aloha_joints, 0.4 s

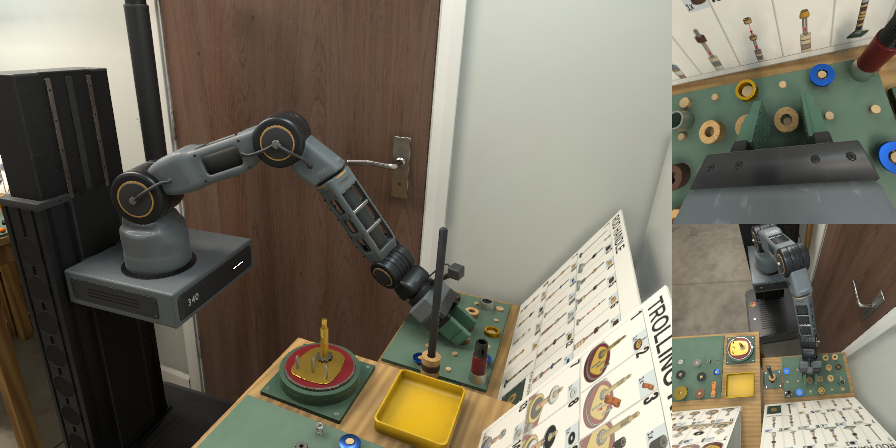R joints -13 61 84 -139 25 -27, 714 100 26, 82 -9 -56, -11 -99 0, 41. Torso joints 430. Base. Camera 761 -742 567, -33 87 -37, 93 36 1
[-0.230, 1.062, 1.471, -2.434, 0.435, -0.464, 0.43, 0.430, 0.000, 0.000, 0.000]

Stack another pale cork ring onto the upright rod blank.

[-0.229, 1.065, 1.470, -2.443, 0.439, -0.454, 0.01, 0.430, 0.000, 0.000, 0.000]
